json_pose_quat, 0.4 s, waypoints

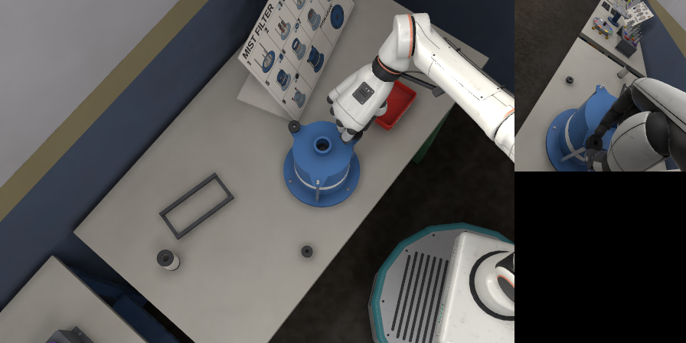R 505 -226 1058, 2 -1 -100, 55 84 0, 11, tips 22 44 176, 22 89 178, 9 64 89, -15 61 80, -31 60 72. Camera 474 298 2308, 18 -27 -95, -95 -29 -9
{"arm": {"position": [0.505, -0.226, 1.058], "rotation": [0.011, 0.287, 0.958, -0.004], "gripper": 0.011, "thumb": [0.022, 0.044, 0.176], "index": [0.022, 0.089, 0.178], "middle": [0.009, 0.064, 0.089], "ring": [-0.015, 0.061, 0.080], "little": [-0.031, 0.060, 0.072]}}

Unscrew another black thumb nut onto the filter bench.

{"arm": {"rotation": [0.005, 0.175, 0.985, 0.000], "gripper": 0.000, "thumb": [0.021, 0.053, 0.174], "index": [0.023, 0.079, 0.175]}}
